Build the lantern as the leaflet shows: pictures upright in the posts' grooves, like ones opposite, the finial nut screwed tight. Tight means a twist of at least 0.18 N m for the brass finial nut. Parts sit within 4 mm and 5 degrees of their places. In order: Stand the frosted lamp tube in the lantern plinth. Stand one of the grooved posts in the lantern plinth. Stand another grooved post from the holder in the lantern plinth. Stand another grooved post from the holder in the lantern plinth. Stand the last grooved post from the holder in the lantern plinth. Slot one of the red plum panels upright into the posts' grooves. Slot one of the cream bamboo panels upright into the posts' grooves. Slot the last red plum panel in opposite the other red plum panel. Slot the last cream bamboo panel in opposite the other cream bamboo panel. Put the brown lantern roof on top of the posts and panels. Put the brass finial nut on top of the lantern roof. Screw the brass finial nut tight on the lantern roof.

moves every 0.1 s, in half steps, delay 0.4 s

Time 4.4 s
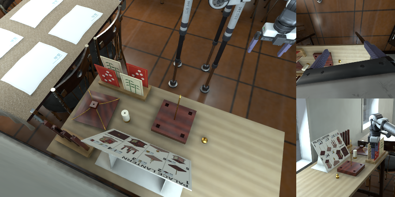C561 R622658389500600500597500478110e674629456

hold
R500494500
R500482500e500482500
R500466500e500464500
R500450500e500452500
R500446500e499450498
R500446500e499450498
R500450500e500452500
R500454500e500454500
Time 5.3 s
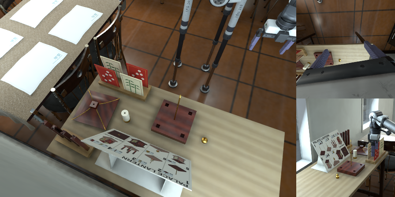C561 R622650389500600500597500478110e674623456

R500462500e501458502
R500476500e503468500
hold
hold
hold
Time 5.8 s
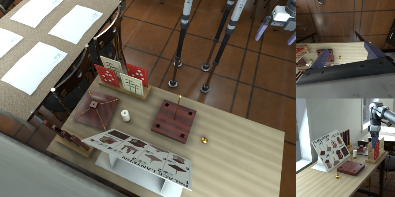C561 R622638389500600500597500478110e674611456

hold
hold
R478506493503494500460
R454516484504486499460
R430526474509476499460
R416532469512468499500
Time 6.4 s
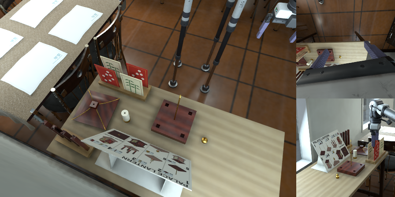C561 R622637389500600500597500478110e674609456

R409536469514464500460
R408536470514464500500
R407536473513464501500
R405536474514462502500e443498437
R405538477513462505500
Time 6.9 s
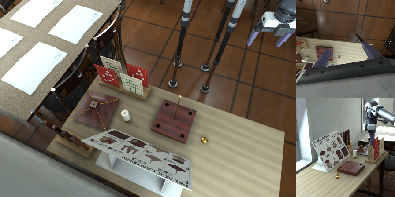C561 R607643383500600507600500496084e665606441

R405538479513462505500
R402538483512464506500
R402538483512464506500
R401538485512462506500
R400538487511462509500
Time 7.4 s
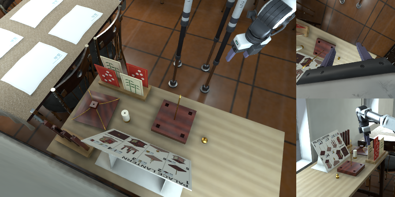C561 R580654376493598521594500533066e650607425

R399540489510462510500
R398540487510464510500e452522468
R398540484510464510500
R401538482510462510500
R403538481508462511500
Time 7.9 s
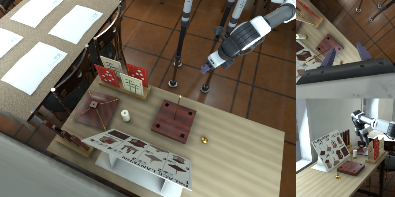C561 R554664373479594526578500562066e637613413

R403536478506462513500
R401532475505462514500
R399532471506462515500
R398532470503464515500
R401534467503464515500
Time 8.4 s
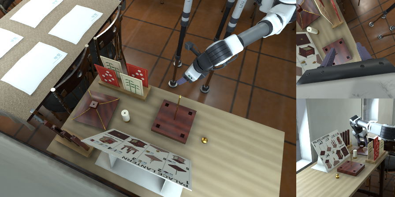C561 R531673369464590526557499582066e624620405

R404538468503462515500
R409544464502462516500
R411548465499462516500
R416552464499462516500
R421558468499462516500e449520494
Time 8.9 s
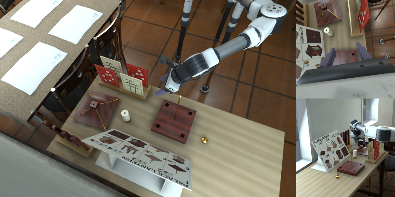C561 R503683361446583514524499597066e611628401

R425564467499462516500e449520497
R431570468496462515500e446520497
R440576471495464513500
R455566478495474511500
R468550486497484507500
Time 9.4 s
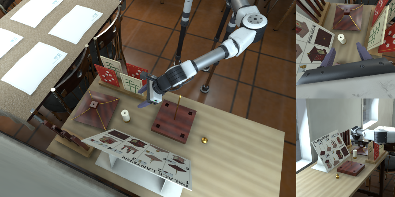C561 R483695353435576497494499600066e597635399

R481532491497492502500
R489518495
hold
R499502498
hold
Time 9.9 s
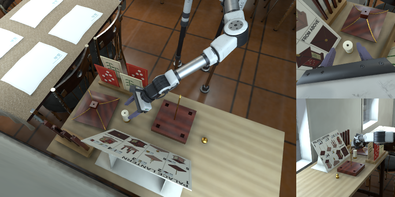C561 R470712348431570479471499596066e585640399

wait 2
R492518506
R483538510
R477546506
R479538498
R485522496
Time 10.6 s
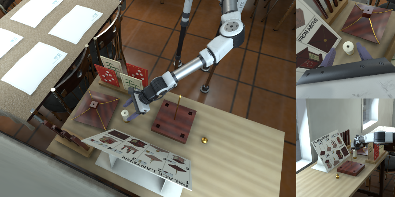C561 R469714347431569479471500596066e584641400

R492512499
hold
R500502500
hold
hold
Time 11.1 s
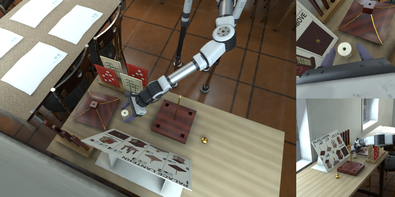C561 R465722348431570479471500596066e578648401

R500500500500500500460
R500500500500500500460
R500500500500500500460
hold
R500500500500500500460
R500500500500500500460
R500500500500500500490
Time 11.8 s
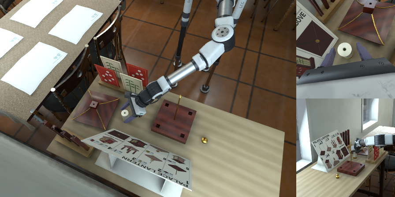C561 R465722348431570479471500596050e578648401

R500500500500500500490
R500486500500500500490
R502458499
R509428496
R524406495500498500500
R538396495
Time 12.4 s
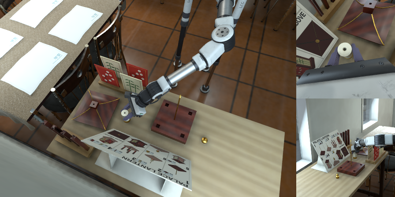C561 R465722348431570479471500596037e578648401

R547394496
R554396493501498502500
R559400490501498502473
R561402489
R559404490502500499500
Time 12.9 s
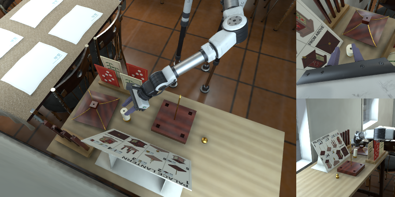C561 R473696347432569478469500595027e588631399

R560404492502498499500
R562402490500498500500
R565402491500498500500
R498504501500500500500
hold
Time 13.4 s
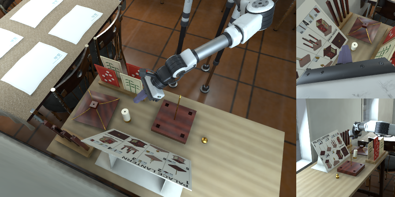C561 R487673344432569477468500595000e604617402

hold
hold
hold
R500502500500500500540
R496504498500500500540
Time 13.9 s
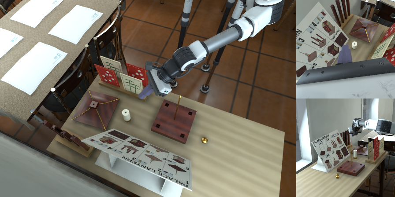C561 R489669344432569476467500594000e607615403

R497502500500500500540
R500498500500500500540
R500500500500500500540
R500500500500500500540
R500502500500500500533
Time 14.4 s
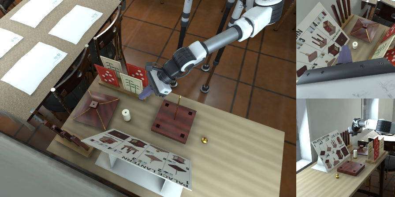C561 R490669344432569476467500594012e607615402

hold
R500500500
hold
hold
hold
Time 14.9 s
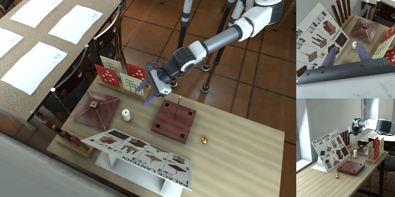C561 R490669344432569476467500594066e607615402

R491518501
R481542504
R469574508500502500500
R462594512
R458606517500502500500
R457606523500504500500
R456606521
R453606516500502500500
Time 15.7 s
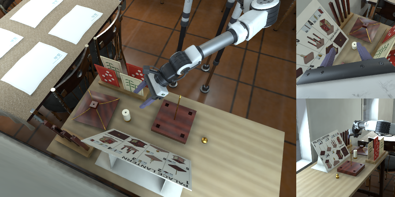C561 R485679345432569477468500595066e602621401

R451600508500502500500
R453592499
R463574492
R474554491
R484530492
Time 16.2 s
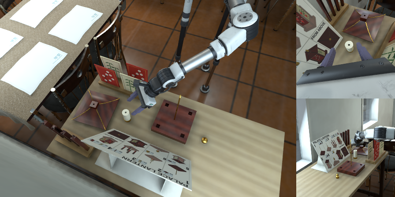C561 R473707350431569479470500595066e589637399

R492516496
hold
R500502500
hold
hold
